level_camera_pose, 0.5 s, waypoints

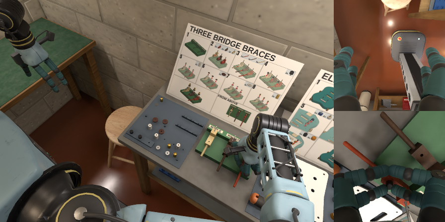R 267 663 273, -1 100 0, -19 0 98, 0, tips 19 -6 107, 19 6 107, -19 10 109, -19 -10 109. L -392 506 500, 0 100 0, 86 0 -52, 112, tips 19 66 131, 19 -66 131, -19 -66 131, -19 66 131. Base. Camera 1553, 2 81 59, 100 -2 0
R567666318499600500481500598000t500500500i500500500m500500500r500500500 L402626375500600500586500448112t500500500i500500500m500500500r500500500 B500500500

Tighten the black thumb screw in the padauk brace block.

R569666315499600500412499547009t500494502i500507502m500503500r500497500
